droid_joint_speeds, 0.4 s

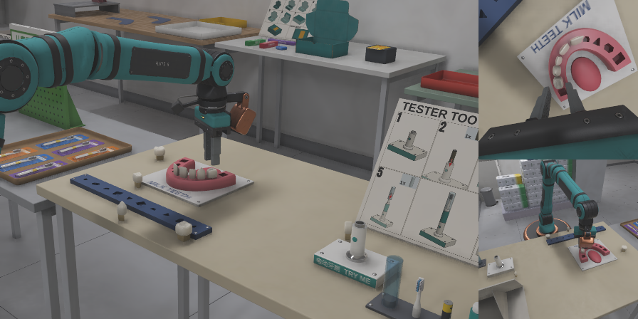R joints -17 20 82 -1 78 24, 822 233 885, 0 -1 -100, 11 99 -1, 30. Camera 93 -993 1404, 52 78 -34, 84 -54 2

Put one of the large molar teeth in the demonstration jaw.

[0.01, -0.02, 0.02, 0.00, 0.00, -0.03, 0.73]
